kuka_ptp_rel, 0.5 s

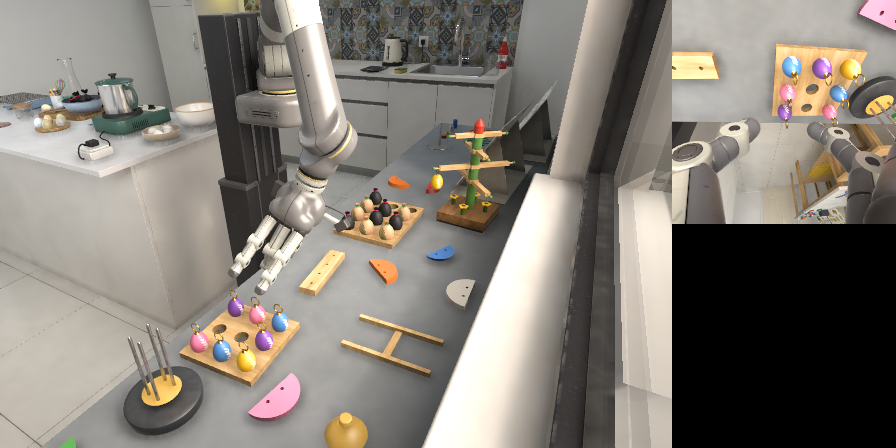R joints 51 50 6 95 -51 58 50, 362 -467 976, -36 -17 -92, 11 -98 14, 54, tips 0 -40 176, 30 124 157, 0 37 178, -30 122 159. Torso joints 921. Base. Camera 840 -1044 1451, -45 76 -48, 87 49 -3

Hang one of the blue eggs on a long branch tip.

PTP_REL {A1 1.32, A2 5.74, A3 -2.84, A4 -6.76, A5 -6.94, A6 -0.35, A7 -18.03}
GRIP(54.1)
